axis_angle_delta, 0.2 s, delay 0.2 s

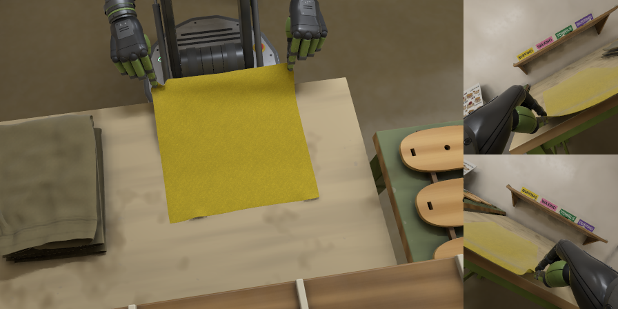R 382 -157 53, 54 21 -82, 84 0 55, 0, tips 14 40 125, 17 51 125, 7 45 63, -11 43 56, -22 42 51. L 384 147 54, 54 -20 -82, -84 0 -55, 0, tips 15 -39 125, 18 -51 125, 7 -45 63, -10 -43 56, -22 -42 51. Base. Camera 923 -66 931, -37 6 -93, 14 99 0

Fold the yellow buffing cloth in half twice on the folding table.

right position: 0.0 -0.2 0.1; rotation: -0.18 0.58 -0.79 0.1; gripper: 0.0; thumb: 0.2 1.5 -0.5; index: 0.2 -1.3 -0.5; middle: 0.0 0.0 0.0; ring: 0.0 0.0 0.0; little: 0.0 0.0 0.0
left position: 0.0 0.0 0.0; gripper: 0.0; thumb: 0.1 -1.5 -0.5; index: 0.2 1.3 -0.5; middle: 0.0 0.0 0.1; ring: 0.0 0.0 0.0; little: 0.1 0.0 0.0
base: 0.0 0.0 0.0
